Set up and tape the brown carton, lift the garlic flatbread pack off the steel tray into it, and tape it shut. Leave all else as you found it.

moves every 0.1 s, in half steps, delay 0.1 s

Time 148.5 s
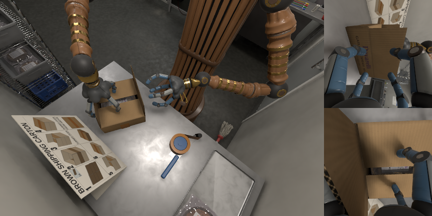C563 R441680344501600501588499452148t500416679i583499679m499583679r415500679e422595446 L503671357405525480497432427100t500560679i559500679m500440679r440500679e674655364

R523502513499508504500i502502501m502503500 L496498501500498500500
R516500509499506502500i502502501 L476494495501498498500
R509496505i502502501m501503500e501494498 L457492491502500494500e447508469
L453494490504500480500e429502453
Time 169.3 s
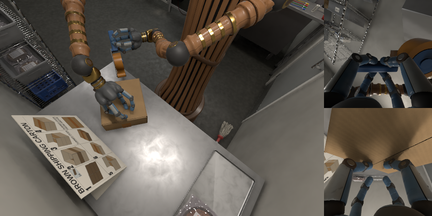C563 R469674329552579468585457531050t500466678i536500679m500536679r464500678e418587450 L440667443405504468514594470023t500522675i519505674m495480674r480494675e531617376

L505510470499508504500t496475483e509494469
L507508471497508503500t496475483e509492469
L507502477493506502500t496475483e505490478
L505496483492502500500t496475483e500488485
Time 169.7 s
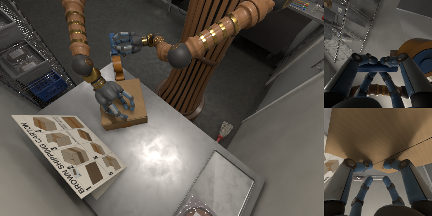C563 R469674329552579468585457531050t500466678i536500679m500536679r464500678e418587450 L441669438404502473510595469023t500522675i519505674m495480674r480494675e533616370

L505492485490500497500t496475483m525528479e499488489
L505490483489500496500t496475483i476477482r530525477e499486489
L506488481490498497500t496475483e497484491
L504478487490498499500t496475483i477479483m528529478e494480492
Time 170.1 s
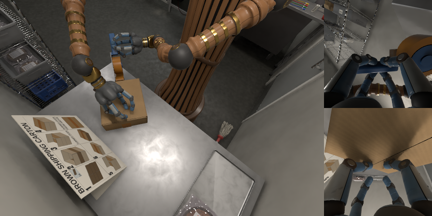C563 R469674329552579467585457531050t500466678i535500679m500536679r464500678e418587450 L442667436403501474511593465023t500522675i517501673m490479674r478496675e533613368

L503466490494500500500t496476483i479480484m530530478e495476490
L500454492504500501500t496476484e499478483
L502448492516500503500t496476484i481481485r534522475e506484475
L504440487529500507500t496476484e517492465
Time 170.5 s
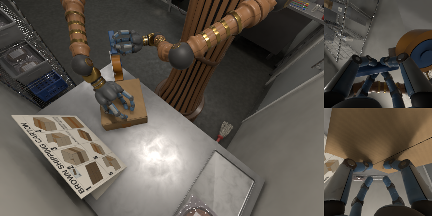C563 R469674329552579468585457531050t500466678i536500679m500536679r464500678e418587450 L442660435404502474510594469023t500522675i516500673m488480674r476497676e533610363

L507432477540500512500t495476484e527496454
L512422460546500514500t495476484e538492438
Ri519496504 L517414445546500512500t495476484e550490425
L519412432548500513500t495476484r534522474e560490420
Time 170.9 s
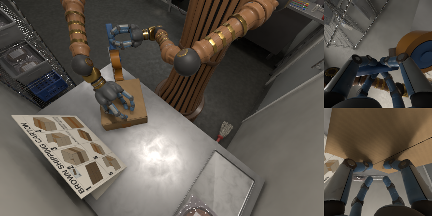C563 R469674329552579468585457531050t500466678i536500679m500536679r464500678e418587450 L444644428403503474503600502023t500522675i516500673m488480674r476497676e542609350

L519420424548500515500t495476484i480481485e568494421
L520436414548500515500t495476484e583502421
Rt500486505i519495505 L523450405548500515500t495476484e595508422
L527458399548500515500t495476484e606512426
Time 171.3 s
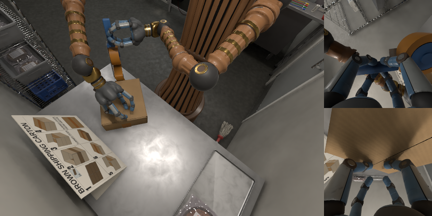C563 R469674329552579467585457531050t500466678i536500678m500536679r464500678e418587450 L448628410403504475493591540023t500522675i517501673m490480674r477496675e560609332

L524464407542500513500t495476485e600512439
L515478446525500508500t495476484m529529478e558506468
L507494485t495476484e517500491
L501498502t495476484r533523475e502502501
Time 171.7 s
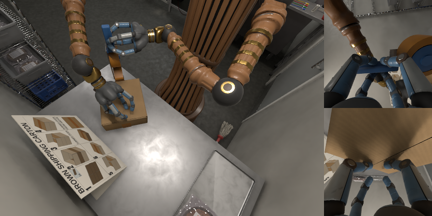C563 R469674329552579468585457531050t500466678i536500679m500536679r464500678e418587451 L452623394403504476488578562023t500522675i518502674m492480674r478496675e574611324

Lt495476485e499502502
Rt500485505 Lt495476485
L502498499501500502500t495476485
L504498495503500503500t495476484
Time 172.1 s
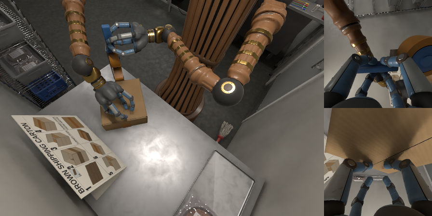C563 R469674329552579467585457531050t500466678i536500679m500536679r464500678e418587450 L451623395403503476487578561023t500522675i518502674m492480674r478496675e574611324

Ri518494505 L506500479508500502500t495476484e522500488
L509504463511500504500t495476484e539502481
L510504459511500504500t495476484e544504480
L507506469510502503500t495476484e535506488
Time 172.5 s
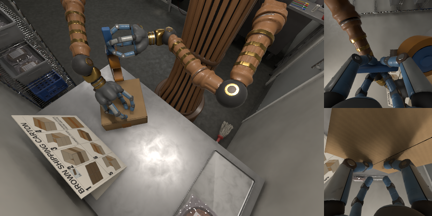C563 R469674329552579467585457531050t500466678i536500679m500536679r464500678e418587450 L452623389403502476486573566023t500523675i519503674m492480674r478496675e581612321

Ri518494506 L505506485t495476484e521506494
L504508495t495476484i477478483e506504500
L502508501498500499500t495476484r532524476e500500500
L502506501496500499500t495477485m525528479e496496501
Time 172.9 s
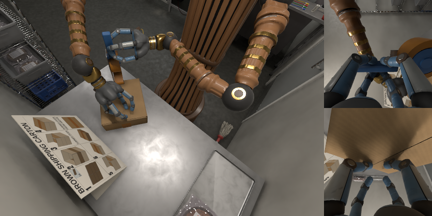C563 R469674329552579468585457531050t500465678i536500679m500536679r464500678e418587450 L453625386403502477485572568023t500522675i520504674m495480675r480494674e583613320

L501506502492500498500t495477485i475477482r530525477e491494501
R502520501 L500506506490500497500t495476485e489494503
R501516502 L498506508492500498500t495476484e486494504
R497508503500498500500 L499504504494498498500t495476484i474476481e489494503
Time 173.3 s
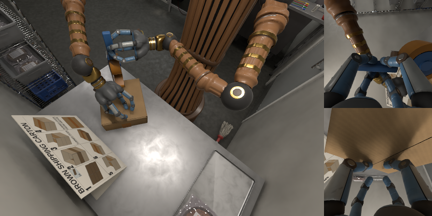C563 R469674329552579468585457531051t500465678i536500679m500536679r464500678e418587451 L453627388403502477487576563023t500522675i521505675m496480675r480494674e581611321

R485494508501494498500i518495505 L502502494496498499500t495476484
R468484517499486498500e500510508 L506500487t495476484
R443488529499472498500t500493502i512496502e503518505 L507498483t495476484
R423492539499462496500t500499501i507497501e507526490 L507498485t495476485
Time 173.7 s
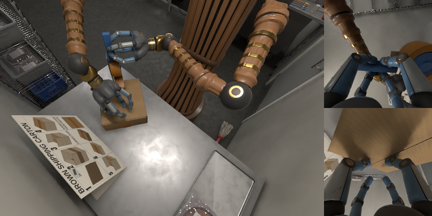C563 R464672332556578472581456538063t500453682i547497683m500536679r464500679e418588452 L453627385403502476487578561023t500522675i521505675m497480675r481493674e582610320

R416496541498456493500t500509498i501499500e513524471 L507500483t495476485i473476481r529526478
R421500540498456493500t500511497i497500499e517518457 L507500483t495476485
R436508533499462496500t500509496i495501498e521518452 L510498480t495477484
R458518523501474498500i493502498e520516456 L513498472t495477484
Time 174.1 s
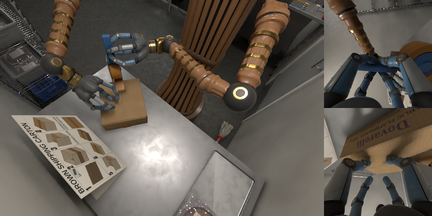C563 R447671342565575490563453562055t500461680i547497683m500536679r464500679e420592448 L453627382403502476487578561022t500522675i521505675m497480675r481493674e585609318

R479524513500486500500t500502499i494501498 L514498462t495476484i473476480
R494524505i497499499 L515498457t495476484e540482479
R499518502i500497500 L518498449t495477484e545478476
Rt500496502i501495501 L518500441t495477484e551478476
